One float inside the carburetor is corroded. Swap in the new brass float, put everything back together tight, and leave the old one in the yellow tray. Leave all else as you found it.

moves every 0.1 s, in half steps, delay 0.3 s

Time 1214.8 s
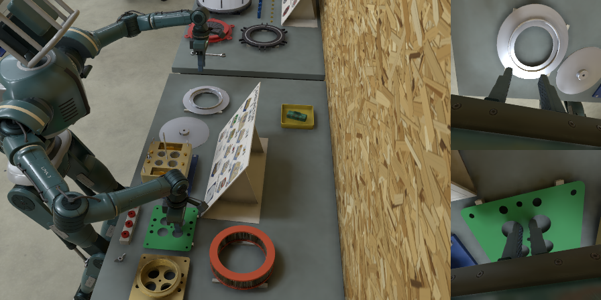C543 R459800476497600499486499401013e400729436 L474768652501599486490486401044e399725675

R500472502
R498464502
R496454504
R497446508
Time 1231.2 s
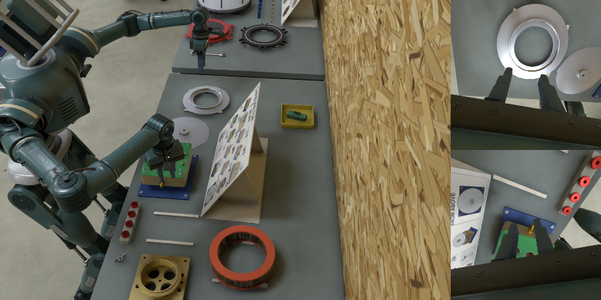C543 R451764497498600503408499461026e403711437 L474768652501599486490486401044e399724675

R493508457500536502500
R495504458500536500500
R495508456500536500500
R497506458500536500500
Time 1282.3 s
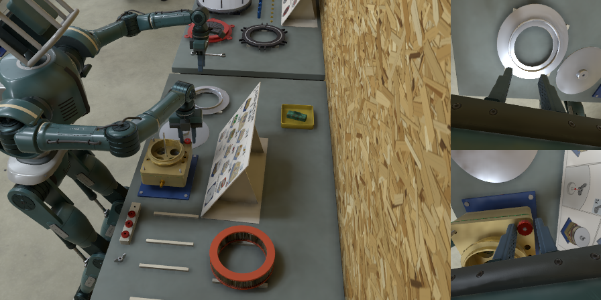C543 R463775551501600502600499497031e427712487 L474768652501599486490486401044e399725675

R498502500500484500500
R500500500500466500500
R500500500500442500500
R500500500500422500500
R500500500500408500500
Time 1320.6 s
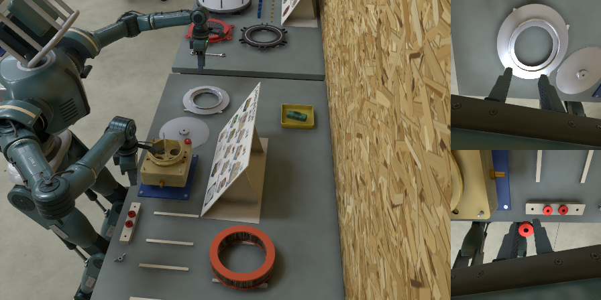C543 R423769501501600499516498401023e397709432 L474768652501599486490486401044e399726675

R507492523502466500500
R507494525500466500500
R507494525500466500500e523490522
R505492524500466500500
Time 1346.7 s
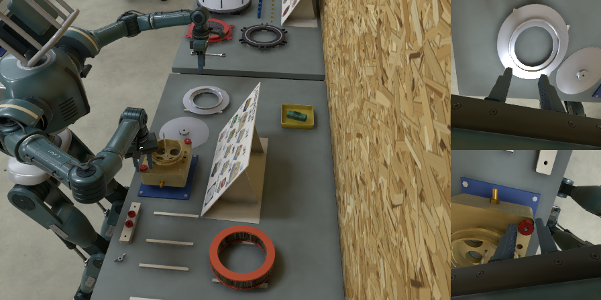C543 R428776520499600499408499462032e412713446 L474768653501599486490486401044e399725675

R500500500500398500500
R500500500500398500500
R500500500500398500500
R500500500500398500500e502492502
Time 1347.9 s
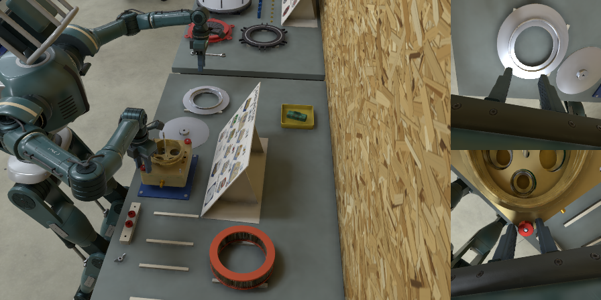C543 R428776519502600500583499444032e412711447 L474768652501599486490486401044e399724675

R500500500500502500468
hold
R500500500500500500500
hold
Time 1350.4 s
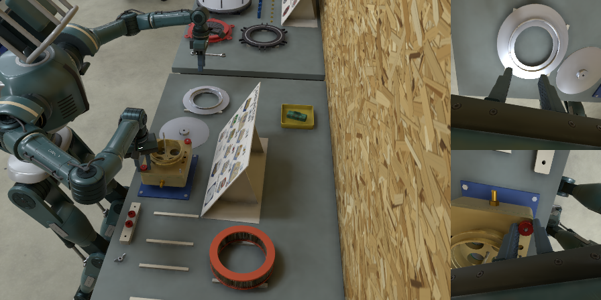C543 R429776520499600499401499485023e412713446 L474768652501599486490486401044e399724675

R500500500500602500500
R500500500500600500500
R500500500500596500500
R500500500500588500500e500500498
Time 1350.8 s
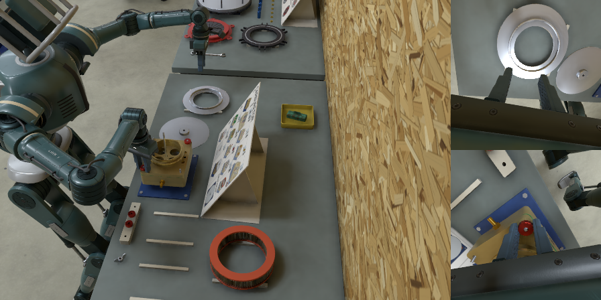C543 R429776520498600500419499559023e411714446 L474768652501599486490486401044e399724675

R500500500500582500500
R500500500500576500500
R500500500500574500500
R500500500500572500500
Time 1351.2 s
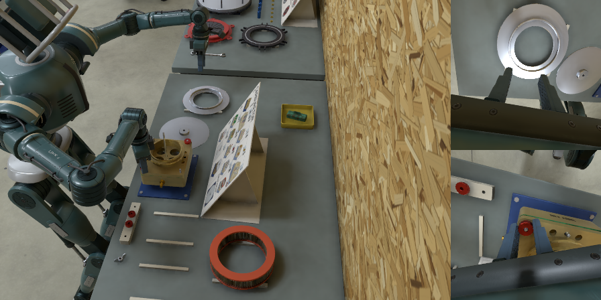C543 R430776520499600501477499597023e411715446 L474768652501599486490486401044e399724675

R500500500500572500500
R500500500500572500500e500498500
R500500500500572500500
R500500500500574500500
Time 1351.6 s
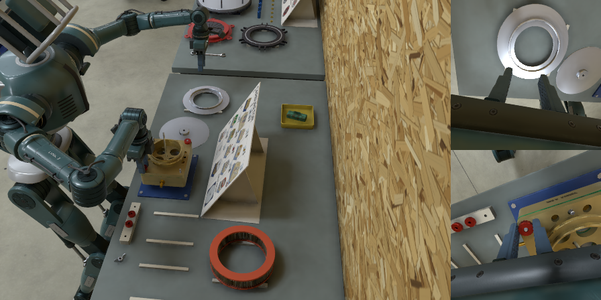C543 R429776519499600502538499593023e411717446 L474768652501599486490486401044e399724675

R500500500500572500500
R500500500500564500500
R500500500500556500500
R500500500500540500500
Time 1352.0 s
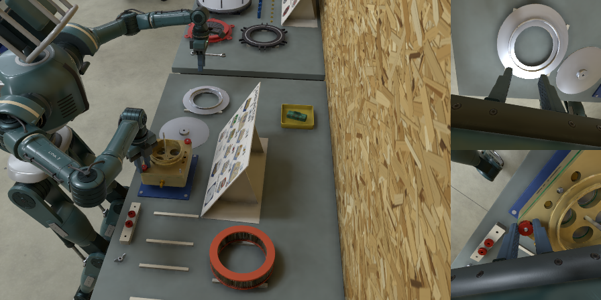C543 R429776519500600502576499565023e411717446 L474768652501599486490486401044e399724675

R500500500500524500500
R500500500500512500500
hold
hold
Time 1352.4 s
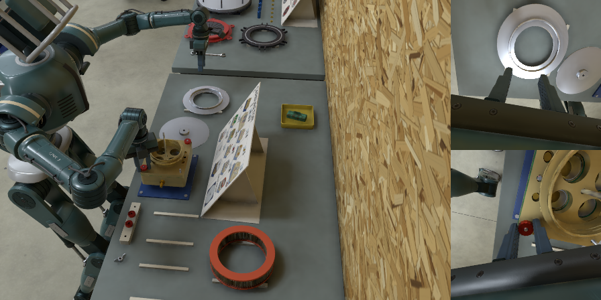C543 R429776518501600501595499531023e411718446 L474768652501599486490486401044e399724675

R500500500500518500500
R500500500500532500500
R500500500500524500500
R500500500500512500500
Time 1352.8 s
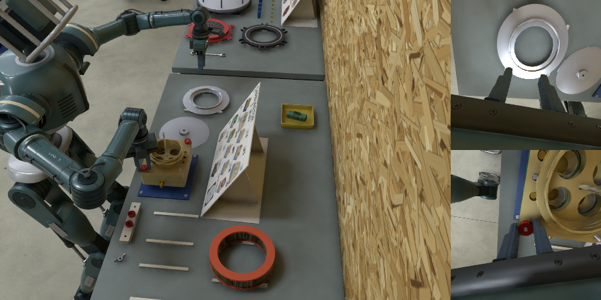C543 R429776518501600501597499526023e411718446 L474768652501599486490486401044e399724675

hold
hold
R500500500500518500500
R500500500500532500500
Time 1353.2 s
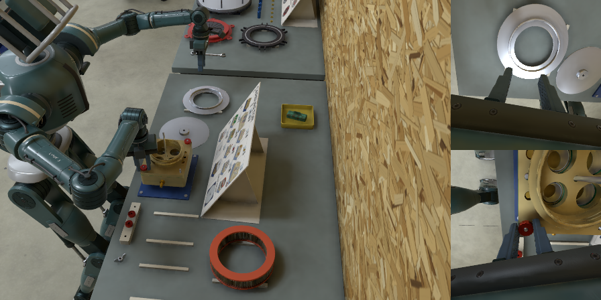C543 R429776519501600501599499511023e411719446 L474768652501599486490486401044e399724675

R500500500500526500500
hold
hold
R500500500500502500514
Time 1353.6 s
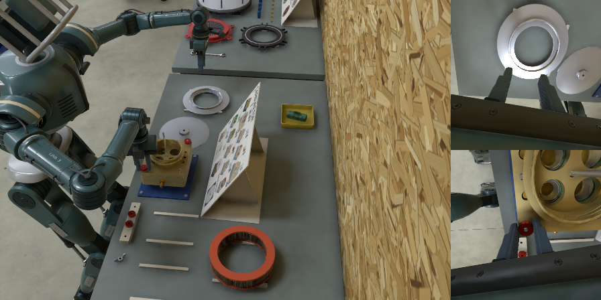C543 R429776519501600501600499500023e411719446 L474768652501599486490486401044e399724675

R500500500500502500508
hold
R500500500500500500500
hold
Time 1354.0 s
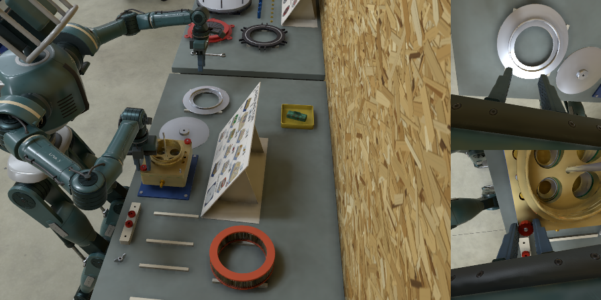C543 R429776519501600501600499495025e411719446 L474768652501599486490486401044e399724675

hold
R500498500500498500500
R500498500500488500500
R500500500500476500500
R500500500500452500500
R500500500500430500500
R500500500500412500500
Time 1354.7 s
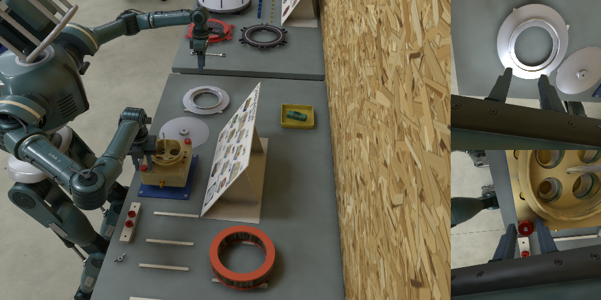C543 R429776519501600501600499499031e411719446 L474768652501599486490486401044e399724675

R500500500500402500500e502486498
R500500500500408500500
R500500500500420500500
R500500500500442500500
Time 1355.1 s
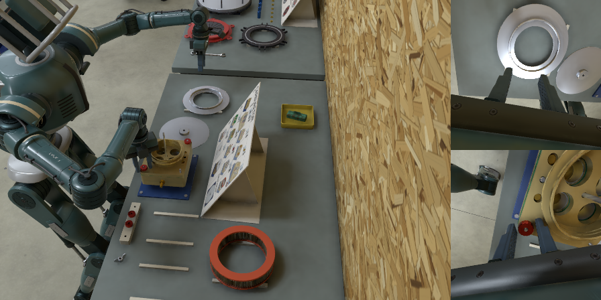C543 R429776519501600502588499547031e411719446 L474768652501599486490486401044e399724675

R500500498500466500500
R500500500500484500500
R500500500
hold
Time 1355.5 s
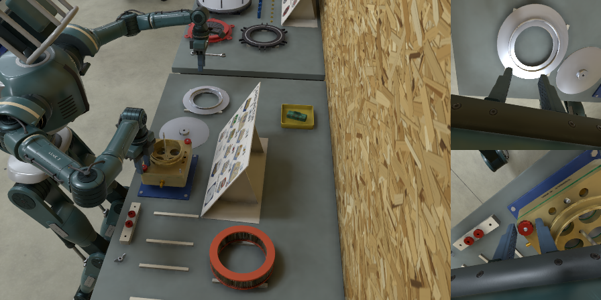C543 R429776519500600502546499589031e411717446 L474768652501599486490486401044e399724675

R500500500500500500468
hold
hold
hold
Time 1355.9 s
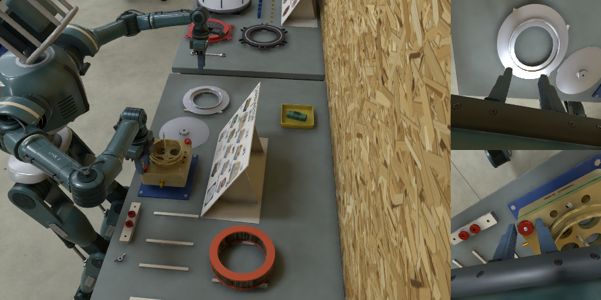C543 R430776519499600502540499592031e411717446 L474768652501599486490486401044e399724675

R500500500
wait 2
R500500500500506500500
R500500500500512500500
R500500500500522500500
R500500500500532500500
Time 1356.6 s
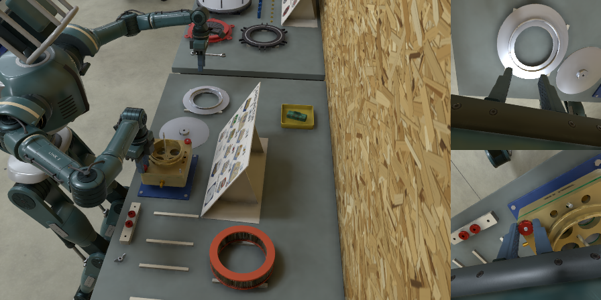C543 R430776519499600502540499592023e411717446 L474768652501599486490486401044e399724675

R500500500500540500500
R500500500500544500500
R500500500500540500500
R500500500500534500500
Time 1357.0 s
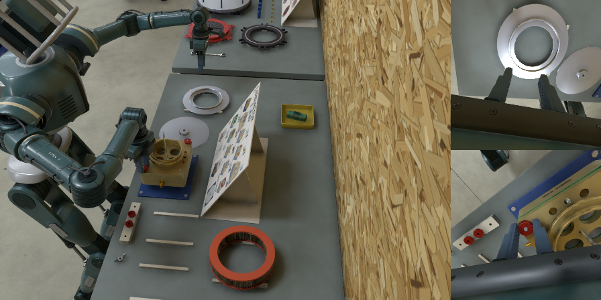C543 R429776519500600502552499585023e411717446 L474768652501599486490486401044e399724675

R502500500500526500500
R500500500500516500500
R500500500
hold
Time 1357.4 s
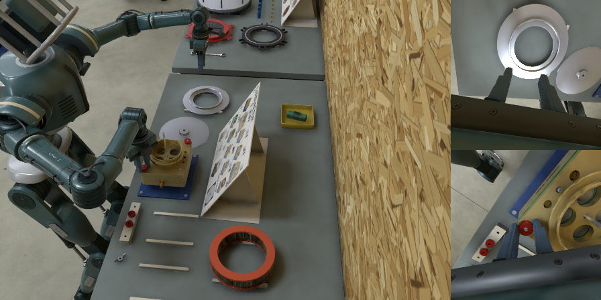C543 R429776519500600502575499567023e411718446 L474768652501599486490486401044e399724675

hold
R500500500500506500500
R500500500500512500500
R500500500500522500500
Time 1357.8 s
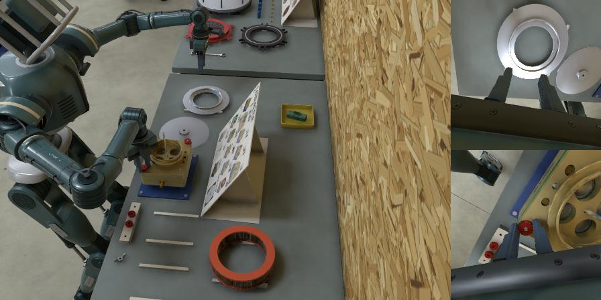C543 R429776519500600502579499562023e411718446 L474768652501599486490486401044e399724675

R500500500500530500500
R500500500500538500500
R500500500500544500500
R500500500500542500500
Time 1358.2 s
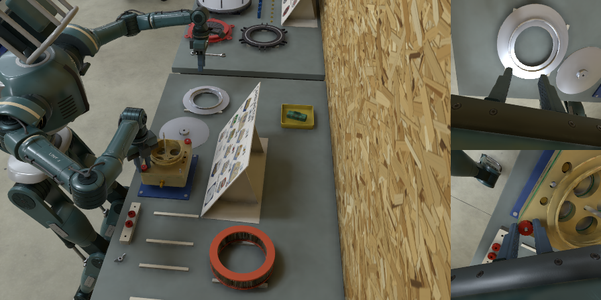C543 R429776519500600502584499555023e411718446 L474768652501599486490486401044e399724675

R500500500500536500500
R500500500500524500500e500494500
R500500500500514500500
hold
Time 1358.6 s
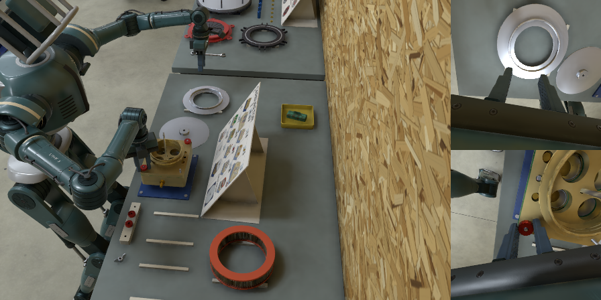C543 R429776519501600501596499529024e411719446 L474768652501599486490486401044e399724675

R500500500500504500500
R500500500500502500500
hold
R500500500500500500514
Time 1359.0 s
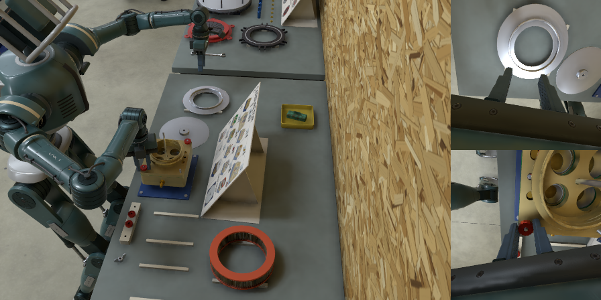C543 R429776519501600501599499517023e411719446 L474768652501599486490486401044e399724675

R500500500500500500510
hold
hold
hold
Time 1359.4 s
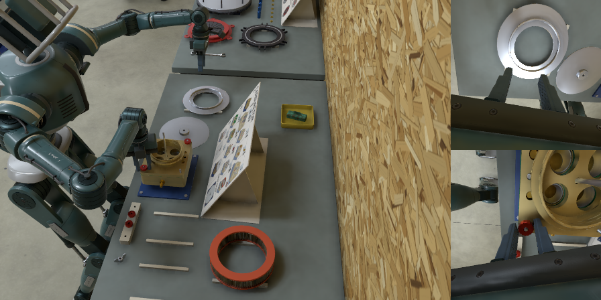C543 R429776519501600501599499516031e411719446 L474768652501599486490486401044e399724675

hold
R500498500
R500494500
R500488500
R500484500
R500480500
R500476500
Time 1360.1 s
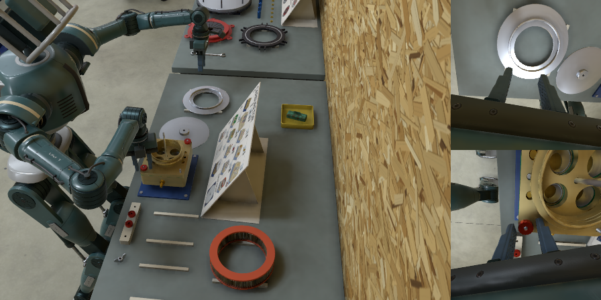C543 R429775519501600501599499516033e411718446 L474768652501599486490486401044e399724675

R500478498500496500500
R500482496500490500500
R499488492500482500500
R497496488500476500500
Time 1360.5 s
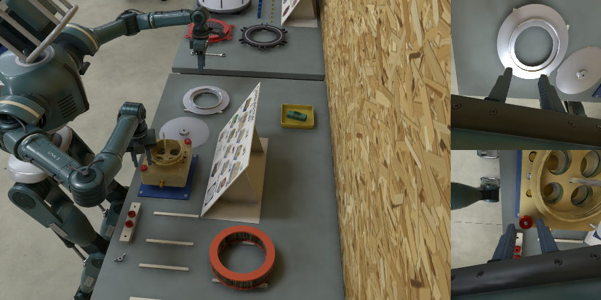C543 R429770519501600501599499516033e411716446 L474768652501599486490486401044e399724675

R496500484500470500500
R496502484500466500500
R496504482500464500500
R496504482500464500500
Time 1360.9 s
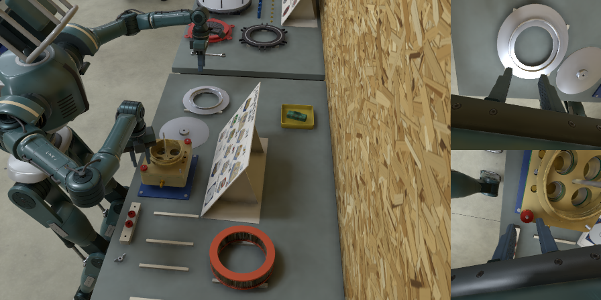C543 R428768516501600502595499531033e410715445 L474768652501599486490486401044e399724675

R496504482500464500500
R496504482500464500500
R496504482500464500500
R496502484500464500500
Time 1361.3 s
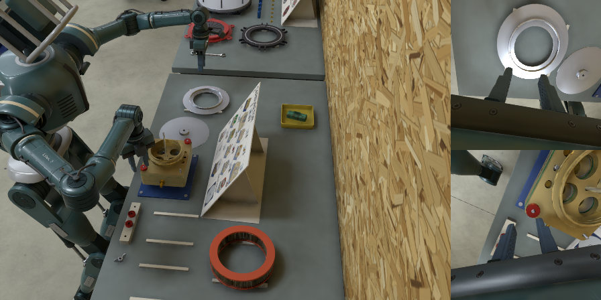C543 R428769513501600502583498556033e407715441 L474768652501599486490486401044e399724675

R496502484498464500500
R496504482498464500500
R496504482500464500500
R496504482500464500500
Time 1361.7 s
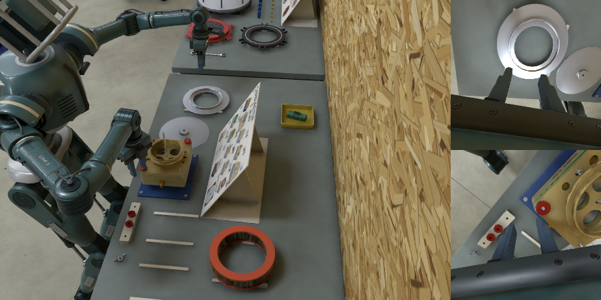C543 R427770509500600502564498577033e404715438 L474768652501599486490486401044e399724675

R496502482500464500500
R496502482500464500500
R496504482500464500500
R496504482500464500500
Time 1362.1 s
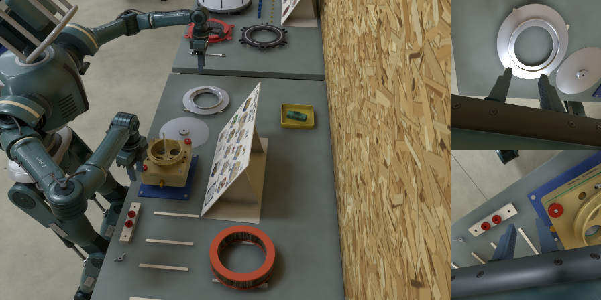C543 R426770505500600501540499592033e401715435 L474768652501599486490486401044e399724675

R496504484500464500500
R496506484500464500500
R498508484500464500500e487494489
R496510486500462500500
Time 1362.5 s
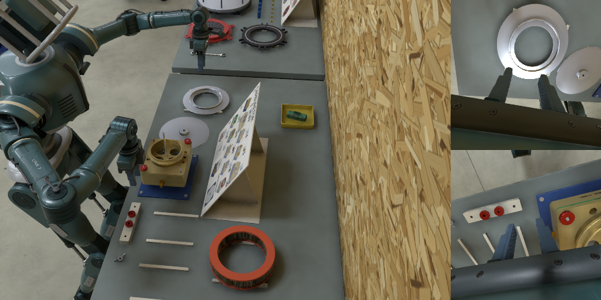C543 R425771502499600501513499599033e397715432 L474768652501599486490486401044e399724675

R496510486500462500500
R499510488500464500500
R498512486500464500500
R496514486500464500500
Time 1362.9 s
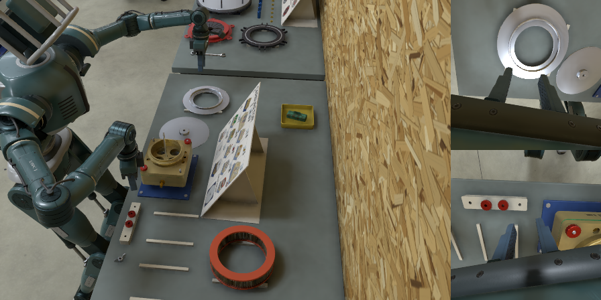C543 R425773499499600501484499599033e394715430 L474768652501599486490486401044e399725675

R495512489500464500500
R497512488500464500500
R498512486500464500500
R498512486500462500500
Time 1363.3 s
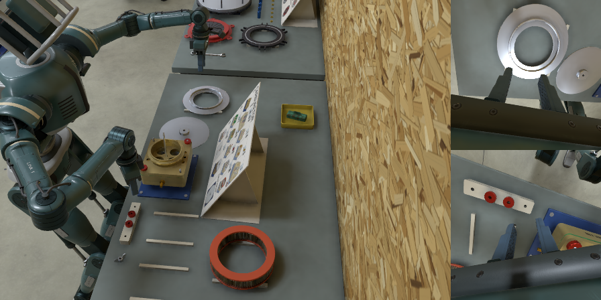C543 R424776496499600501457499591033e391716428 L474768652501599486490486401044e399725675

R496512486500462500500
R496512486500464500500
R496512486500464500500
R496512486500464500500e489494495
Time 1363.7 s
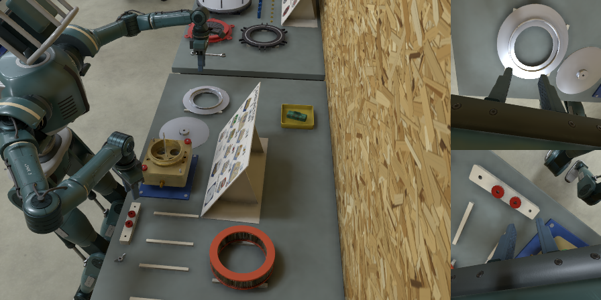C543 R423778493498600500433499575033e388717426 L474768652501599486490486401044e399725675

R497512488500464500500
R499512488500464500500
R498514486500464500500
R498514486500464500500
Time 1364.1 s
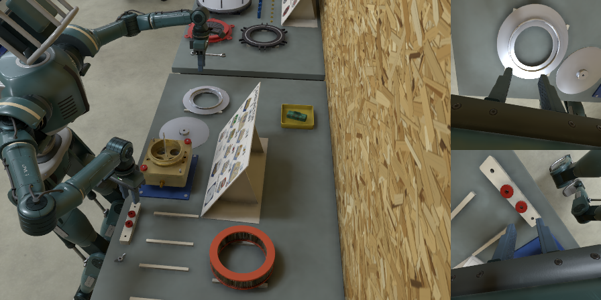C543 R422781491498600500415499553033e385717425 L474768652501599486490486401044e399725675

R497514488500466500500
R497514490500472500500
R499516494500482500500
R500518496500488500500
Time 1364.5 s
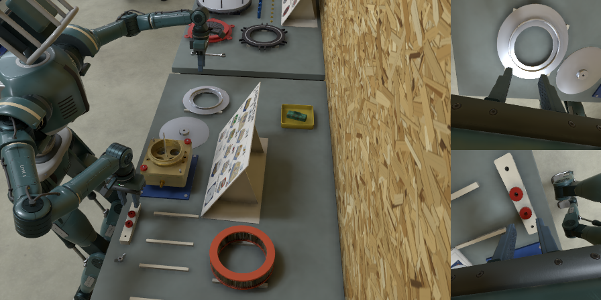C543 R422784488498600500404499527033e383717424 L474768652501599486490486401044e399725675

R500518498
R500516500
R500512500
R500508500
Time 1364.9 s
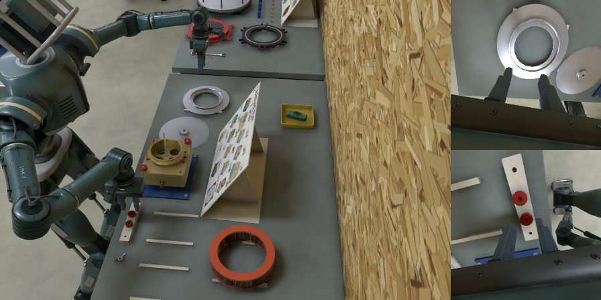C543 R421788487498600499401498514033e382718423 L474768652501599486490486401044e399725675

hold
hold
R500500500
hold
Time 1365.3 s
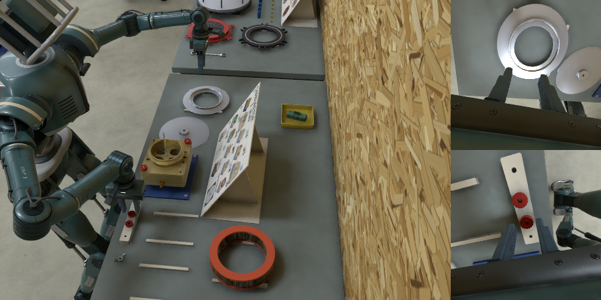C543 R421790487498600499401498514033e382719423 L474768652501599486490486401044e399725675

hold
R500502500
R500506500
R498510500
R498514500
R500514500
R500514500
R498514500
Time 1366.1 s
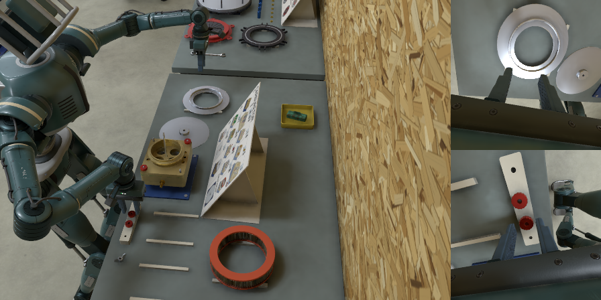C543 R421792487498600499401498515033e382720423 L474768652501599486490486401044e399725675

R500510500
R500506500
hold
hold
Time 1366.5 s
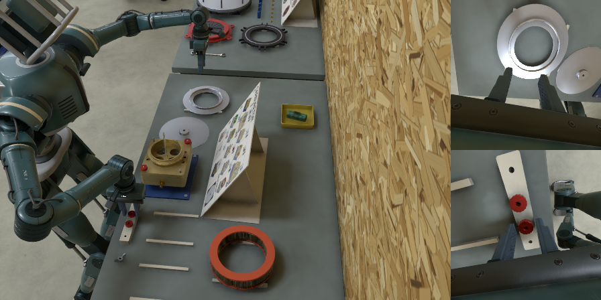C543 R421795487498600499401498515033e382721424 L474768652501599486490486401044e399725675

R500500500500500500467
hold
hold
hold
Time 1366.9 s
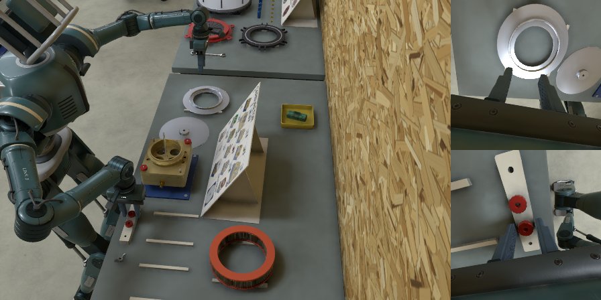C543 R421796487498600499401499515033e382722424 L474768652501599486490486401044e399725675

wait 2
R500498500
R500494500
R500486500
R500480500
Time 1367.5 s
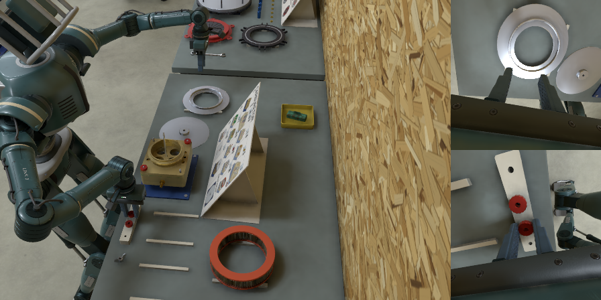C543 R421796487498600499401498515023e382722424 L474768652501599486490486401044e399725675

R500476502500496500500
R500474504500492500500
R501474508500484500500
R502474514500478500500
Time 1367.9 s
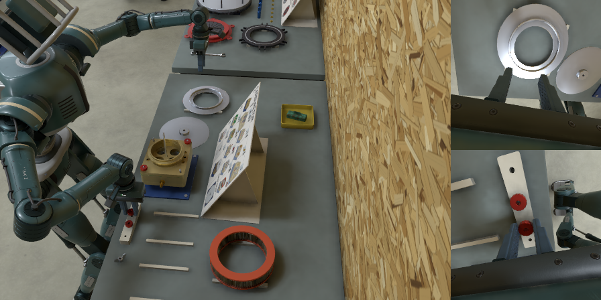C543 R421792487499600499401499514023e382721423 L474768652501599486490486401044e399725675

R502474518500472500500e517484508
R502472518500468500500
R500474520500468500500
R500476520500468500500
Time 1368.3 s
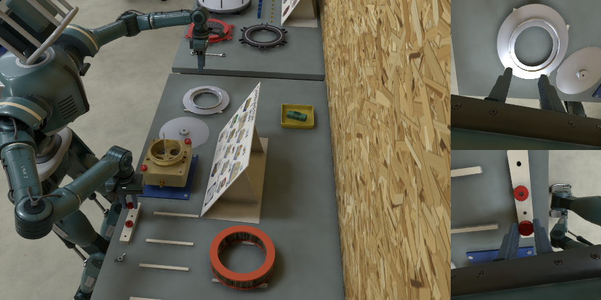C543 R421786489499600499400499500023e383719424 L474768652501599486490486401044e399725675

R502474518500468500500
R502474518500468500500
R502474518500466500500
R502474520500466500500
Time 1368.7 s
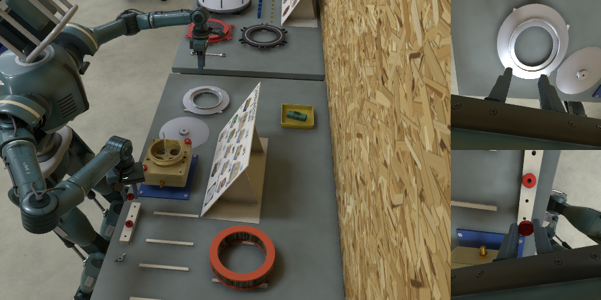C543 R421780493499600499403499475023e387716426 L474768652501599486490486401044e399724675

R500474520500468500500
R500476518500468500500
R502476520500468500500
R501480522500468502500
